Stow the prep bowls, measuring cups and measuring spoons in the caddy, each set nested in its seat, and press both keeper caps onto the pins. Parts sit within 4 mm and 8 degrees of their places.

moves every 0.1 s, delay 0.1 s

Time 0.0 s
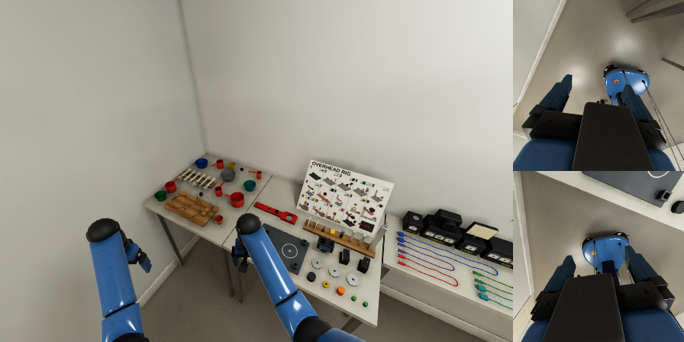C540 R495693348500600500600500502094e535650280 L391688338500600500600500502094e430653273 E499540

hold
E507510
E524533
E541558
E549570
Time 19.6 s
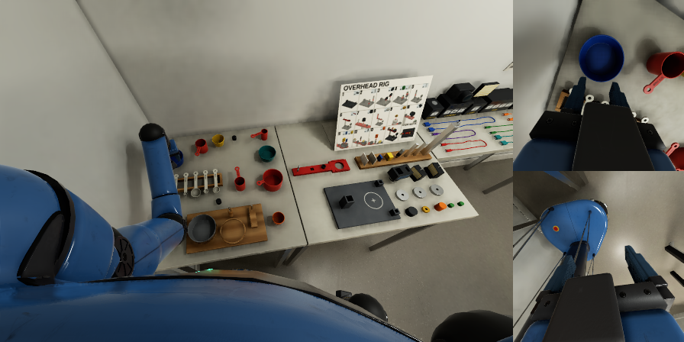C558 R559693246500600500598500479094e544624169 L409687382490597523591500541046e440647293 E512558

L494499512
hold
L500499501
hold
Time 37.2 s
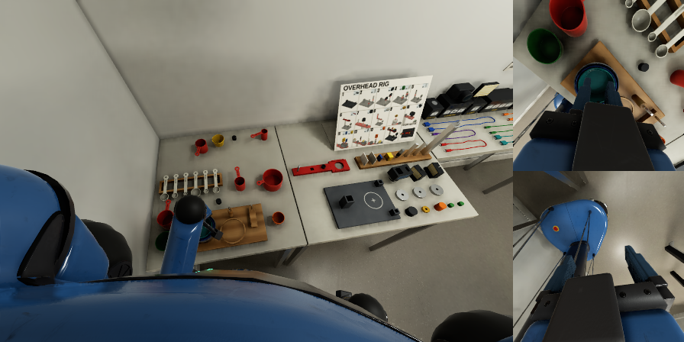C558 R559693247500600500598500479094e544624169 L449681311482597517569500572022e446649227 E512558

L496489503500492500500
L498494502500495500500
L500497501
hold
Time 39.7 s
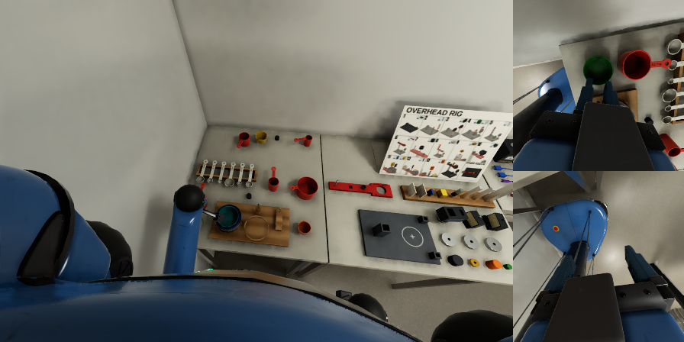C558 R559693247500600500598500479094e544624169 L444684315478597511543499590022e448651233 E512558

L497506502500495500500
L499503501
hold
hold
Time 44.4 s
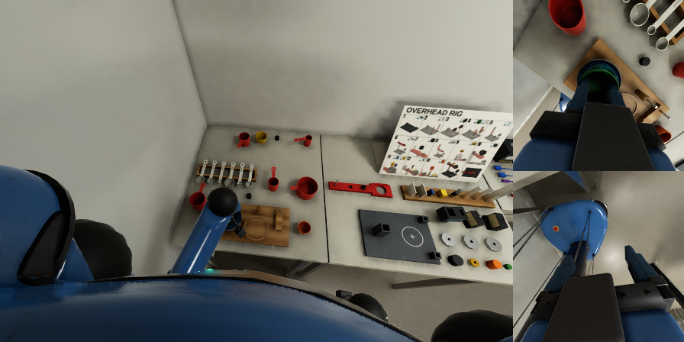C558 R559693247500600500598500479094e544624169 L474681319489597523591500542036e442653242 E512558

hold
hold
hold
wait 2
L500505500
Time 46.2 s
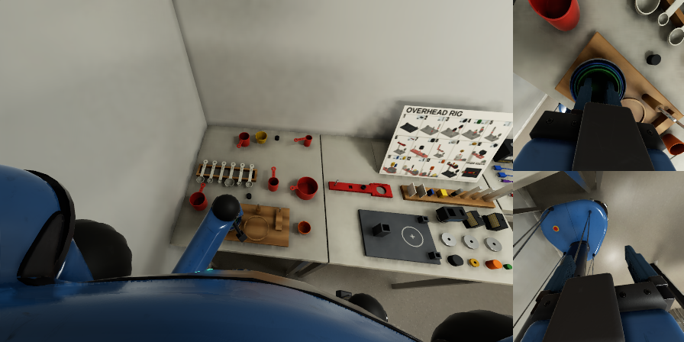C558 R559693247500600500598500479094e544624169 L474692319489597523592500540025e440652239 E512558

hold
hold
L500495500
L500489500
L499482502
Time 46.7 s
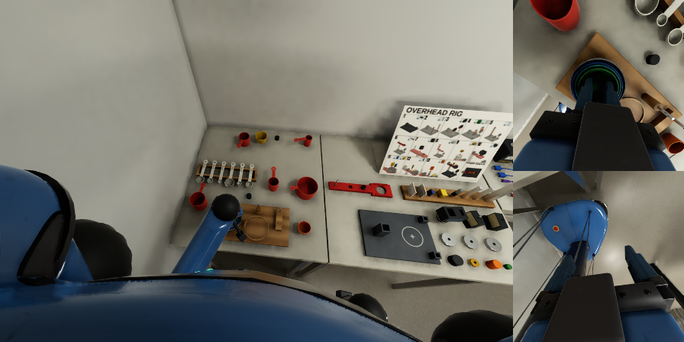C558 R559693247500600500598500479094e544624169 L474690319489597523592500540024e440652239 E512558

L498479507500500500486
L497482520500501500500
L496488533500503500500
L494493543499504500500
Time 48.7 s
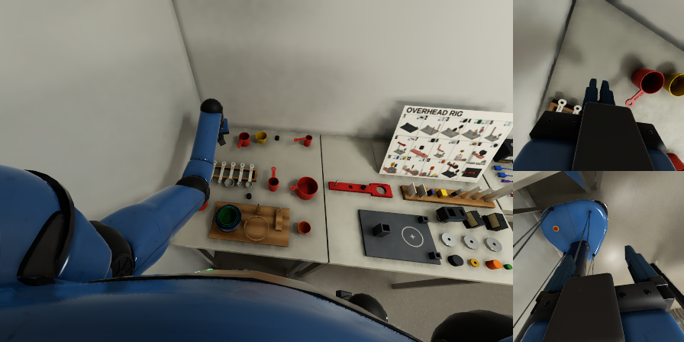C558 R559693246500600500598500479094e544624169 L458686412496597524599500516010e456633316 E512558

L499501511
L500501504
hold
hold
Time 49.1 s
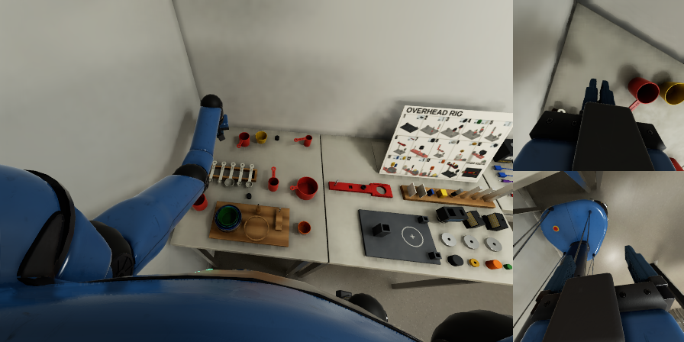C558 R559693247500600500598500479094e544624169 L458686417497597525599500515010e455628322 E512558

B500500496
B500500482
B500500464
B500500451
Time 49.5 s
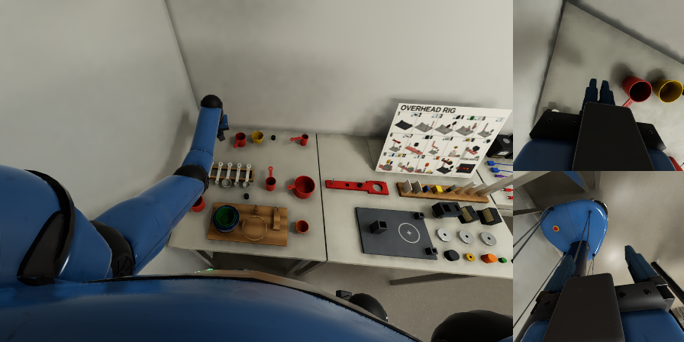C558 R559693247500600500598500479094e545624169 L458686417497597525599499515010e454628321 E512558

L501499500 B500500444
B500500443
B500500450
B500500465
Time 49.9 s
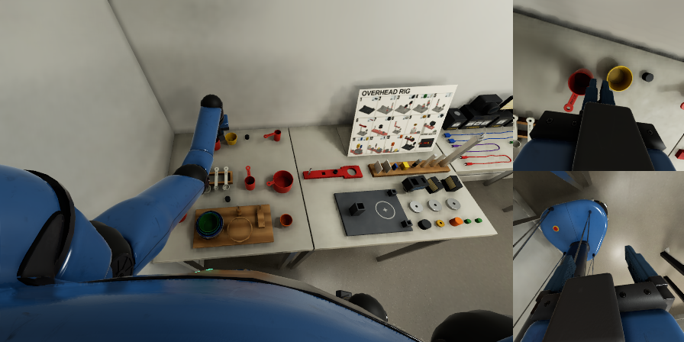C558 R559693247500600500598500479094e545624170 L458686417496597525599500515010e453628321 E512558

B500500483
hold
hold
hold
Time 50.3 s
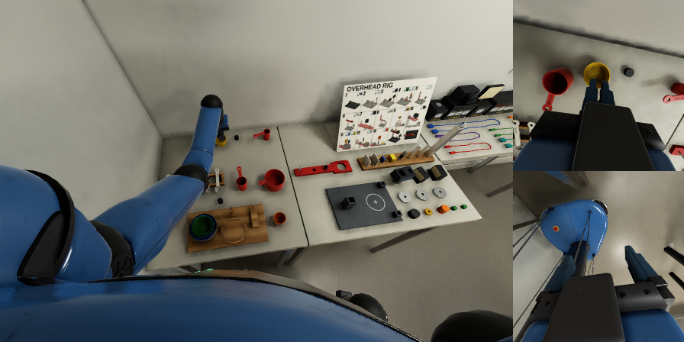C558 R559693247500600500598500479094e544624169 L458686417496597525599500515010e456628322 E512558

hold
hold
hold
hold
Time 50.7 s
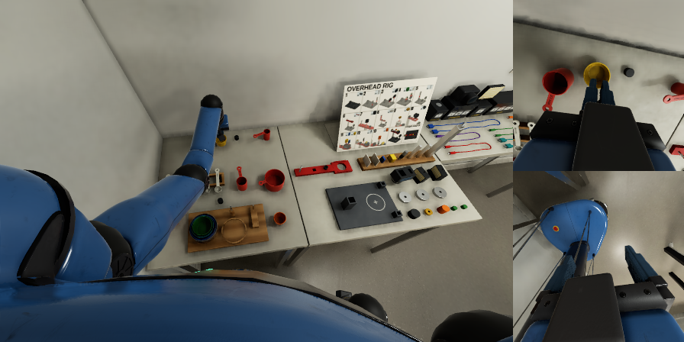C558 R559693247500600500598500479094e544624169 L458686417496597525599500515010e455628322 E512558

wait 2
L499503502
L497508504
L496514505
L496518506
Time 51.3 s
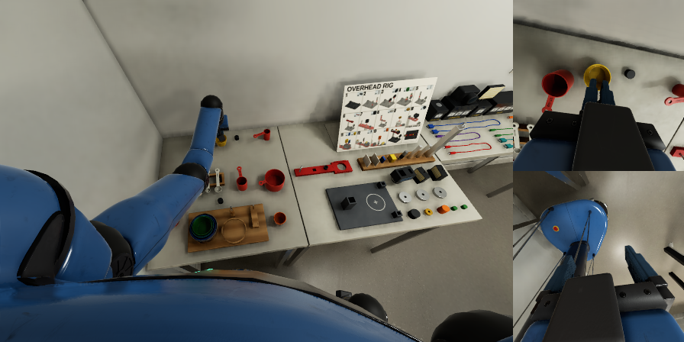C558 R559693247500600500598500479094e544624169 L457688418496597525599500515010e455627323 E512558

L498519505500501500500
L500517503
L500511502
L500506501501500500524
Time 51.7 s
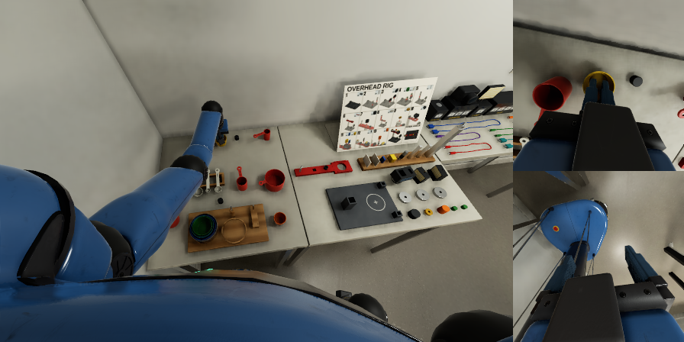C558 R559693246500600500598500479094e544624169 L457696420497597525599500514010e455623327 E512558

L500503500
L500503500
hold
hold
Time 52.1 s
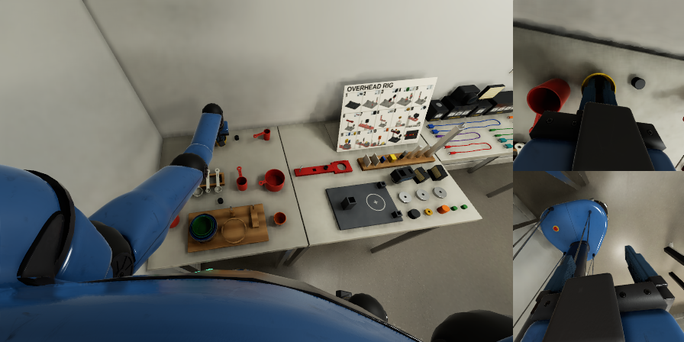C558 R559693247500600500598500479094e544624169 L456699420497597526599500514021e455622328 E512558

hold
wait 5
L501500500
hold
hold
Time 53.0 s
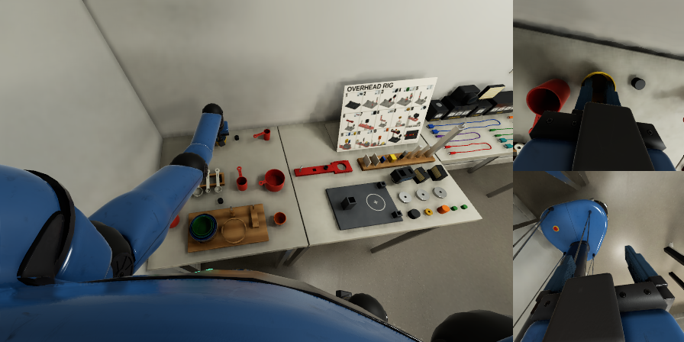C558 R559693247500600500598500479094e544624169 L457699420497597526599500514024e455622328 E512558

hold
L500495499
L500490498
L501482496500499500500
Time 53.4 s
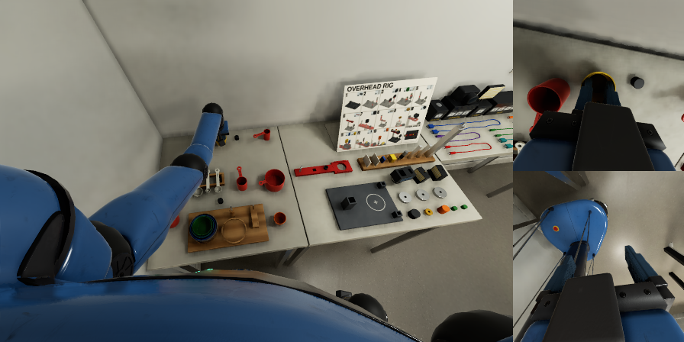C558 R559693246500600500598500479094e544624169 L457697420497597526599500514024e455622327 E512558

L501476492
L500474481499497500500
L499476468499495500500
L498482459500494500500
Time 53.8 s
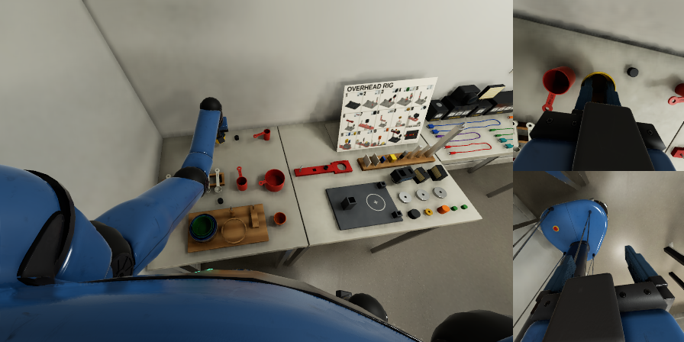C558 R559693246500600500598500479094e544624169 L457687414496597525598500518024e455629321 E512558

L497488454500494500500
L496492451499493500500
L495495450499493500500
L496497449499493500500
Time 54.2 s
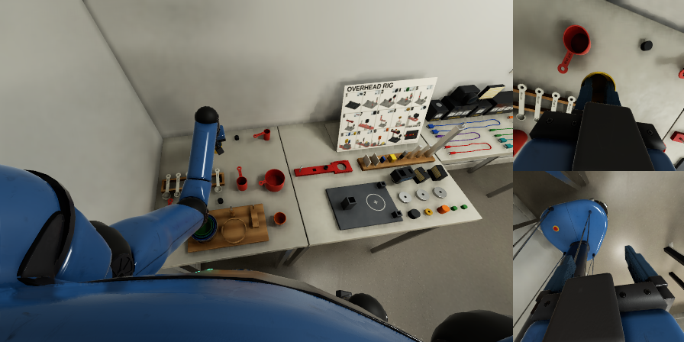C558 R559693247500600500598500479094e544624169 L456681393494597525596499527025e455642304 E512558

L497498448499493500500
L497499447499493500500
L497499447499493500500
L498498447499493501500
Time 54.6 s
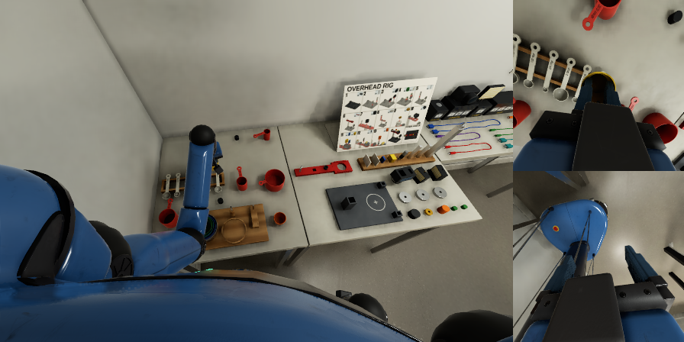C558 R559693247500600500598500479094e544624169 L454680370491597524593499537025e454651284 E512558

L498497447499492501500
L498498448500492500500
L498499449500493500500
L498500450499493500500
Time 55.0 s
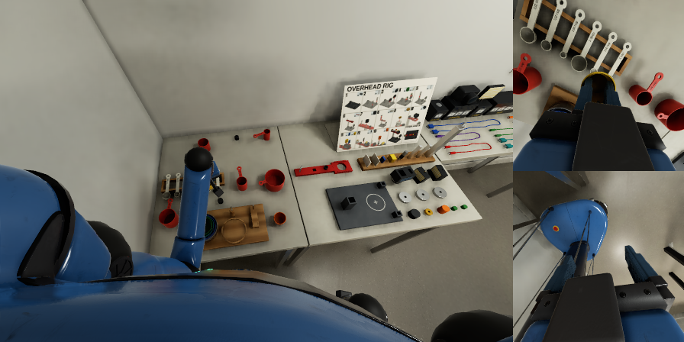C558 R559693247500600500598500479094e544624169 L453679347488597523588500547025e452655264 E512558

L498500449499493500500
L497499449500493500500
L497497451500493500500
L498499457500494500500
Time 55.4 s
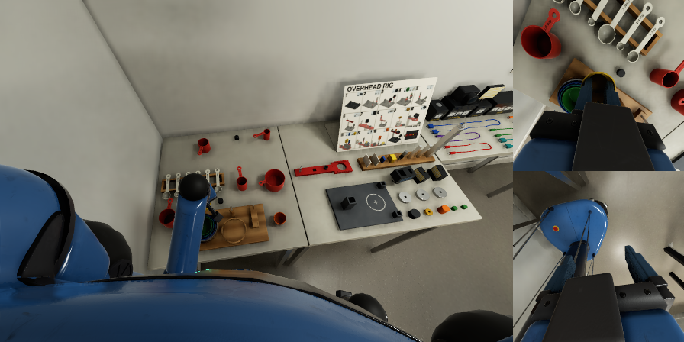C558 R559693247500600500598500479094e544624169 L453678324486597521582500557025e449653242 E512558

L498502466500495500500
L499504477
L499505487499498500500
L499504495
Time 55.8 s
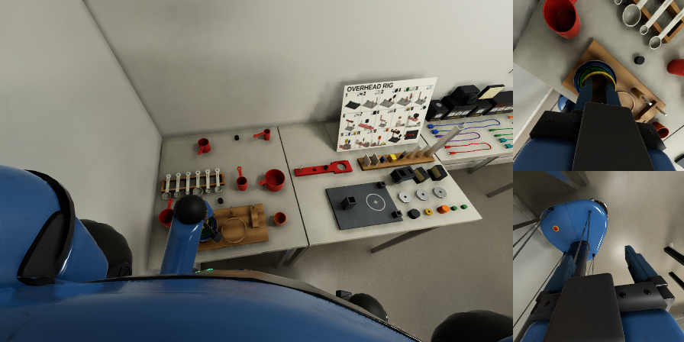C558 R559693247500600500598500479094e544624169 L452679311485597521579499561025e444649226 E512558

hold
hold
hold
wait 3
L501506500
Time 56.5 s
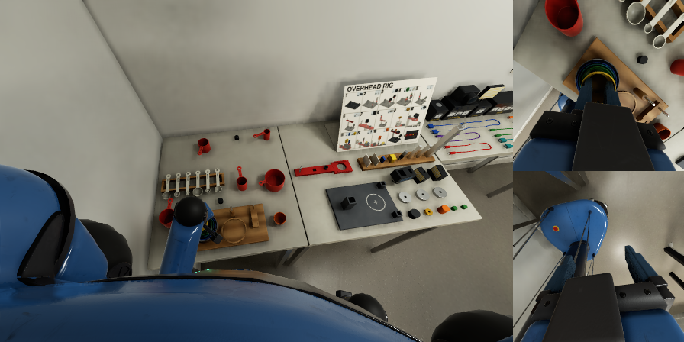C558 R559693247500600500598500479094e544624169 L452680310485597520578500562025e444648225 E512558

L501513499501500500500
L501518499
L500520498
L500515499
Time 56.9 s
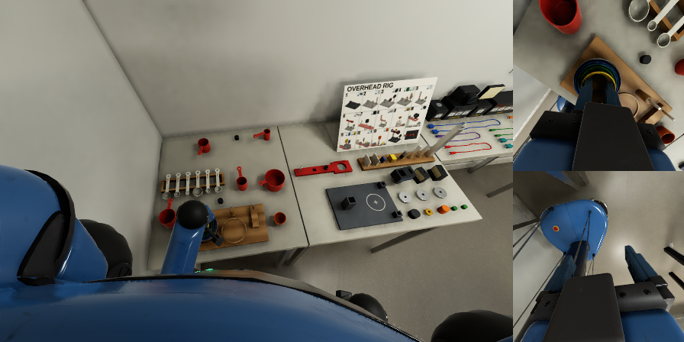C558 R559693247500600500598500479094e544624169 L452685310484597520578499562025e443647222 E512558

L500508500500500500490
L500504501500500500490
L500502501500500500490
hold
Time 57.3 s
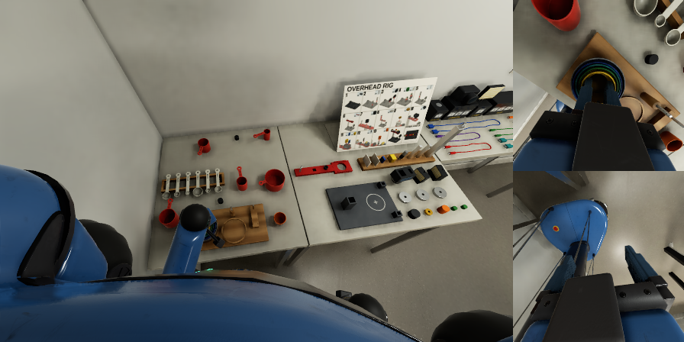C558 R559693247500600500598500479094e544624169 L452690310484597520578499562025e442647221 E512558

hold
hold
hold
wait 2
L501495500500500500503
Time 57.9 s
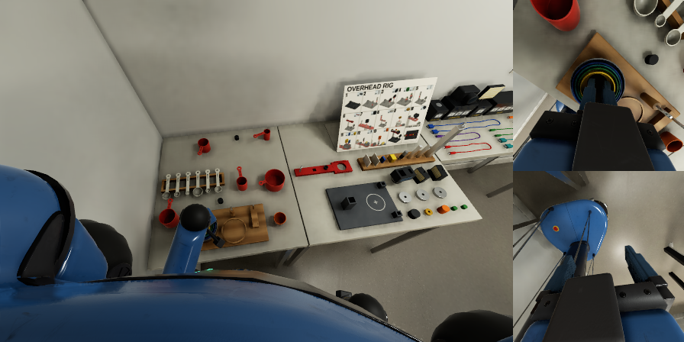C558 R559693247500600500598500479094e544624169 L452690310484597520578499562015e442647221 E512558

L501489500
L503482500500501500500
L508478501500503500485
L519483504499508500500
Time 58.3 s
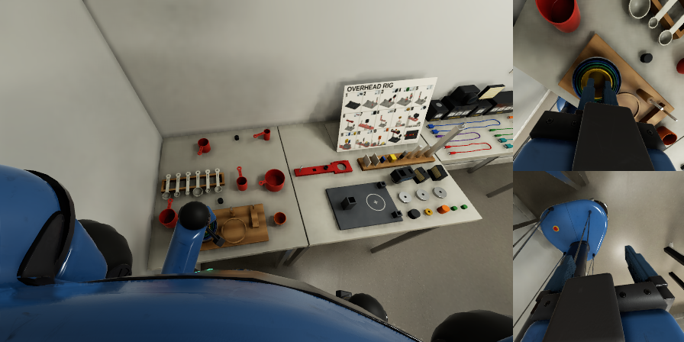C558 R559693247500600500598500479094e544624169 L453684310485597521579499561018e442647223 E512558

L529490505498513500500
L536495505498516500500
L540499504499517499500
L540502503499517499500
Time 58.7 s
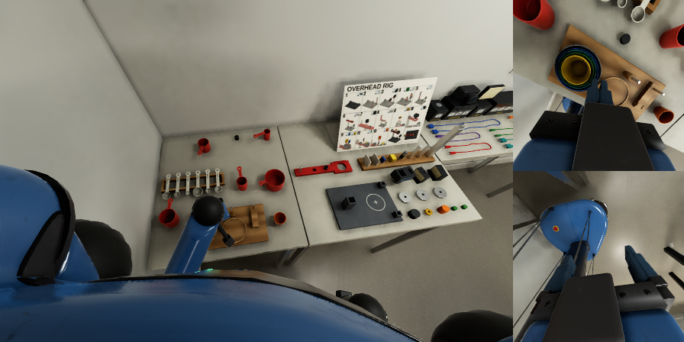C558 R559693247500600500598500479094e544624169 L467680312489597522590501544000e439650232 E512558

L539505503499517499500
L539505504499517499500
L539505505499518499500
L540505504499518499500
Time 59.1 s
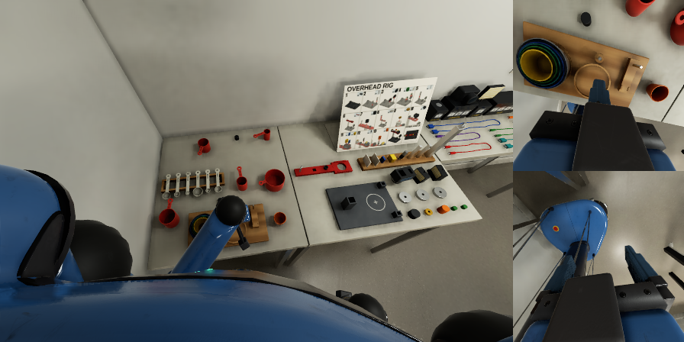C558 R559693247500600500598500479094e544624169 L484682313495597523598501519000e438652242 E512558

L541505503500517499500
L540504503500517499500
L538505503501518499500
L538505503501518499500
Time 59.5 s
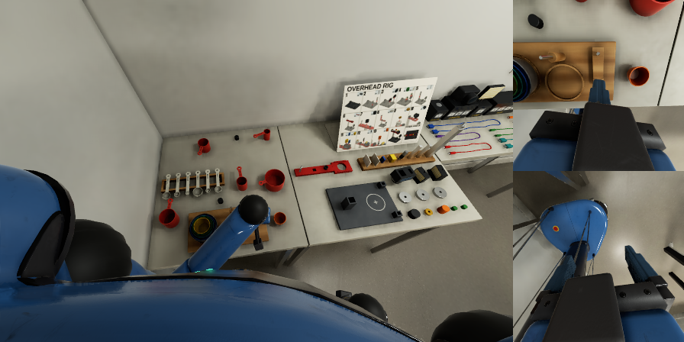C558 R559693247500600500598500479094e544624169 L502684315502597523600500492000e444654251 E512558

L538505502501516499500
L534504501501514499500
L529503501501512500500
L520502501501508500500
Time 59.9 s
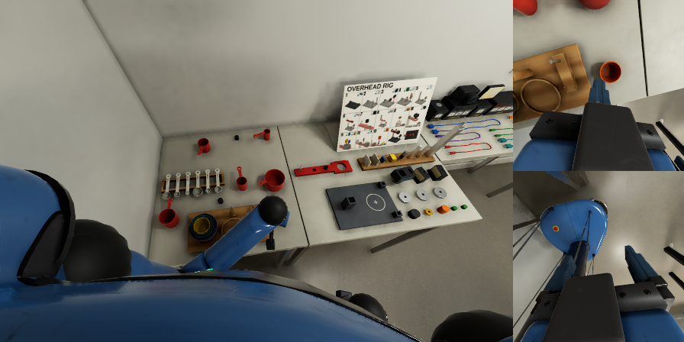C558 R559693247500600500598500479094e544624169 L518686316508597524595500469000e451655257 E512558

L511501500501504499500
L504500500500502499500
hold
hold
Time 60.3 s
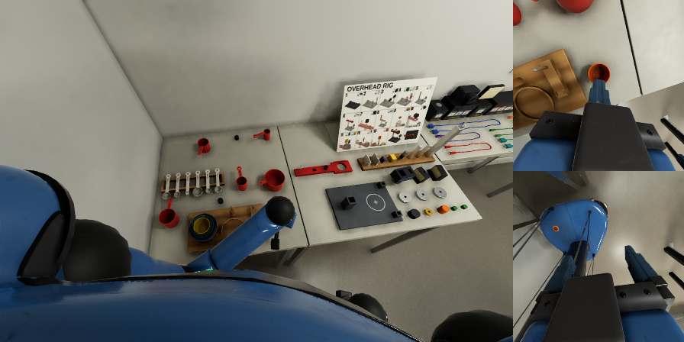C558 R559693247500600500598500479094e544624169 L522687316509597524593500463000e454655260 E512558

hold
hold
L502502503
L503507506
L503513508
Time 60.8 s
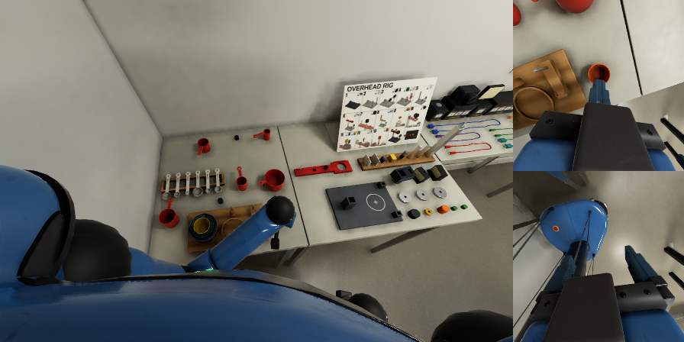C558 R559693247500600500598500479094e544624169 L523687317510597524593500463000e454655260 E512558

L503518509
L502519506
L501518502
L500513500
